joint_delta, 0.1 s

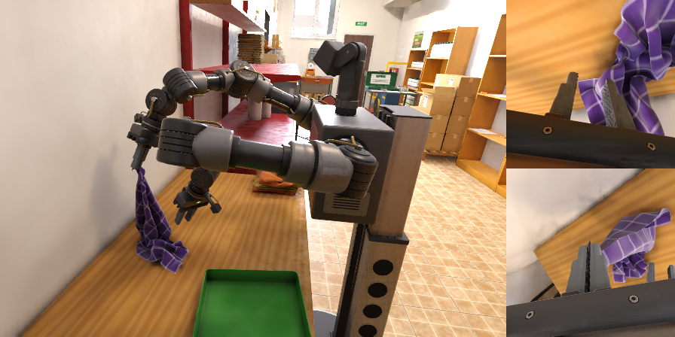R joints 118 -12 -118 54 -52 28 12, 675 96 1072, 34 28 -90, -31 -87 -39, 2. L joints 101 15 -112 113 -62 -24 150, 542 70 879, 43 -15 -89, 55 83 12, 32. Torso joints 682. Base. Camera 224 930 1414, 10 -93 -36, -99 -12 4

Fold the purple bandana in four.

R500499500500500500500498 L509453507472484530487500 B500500500
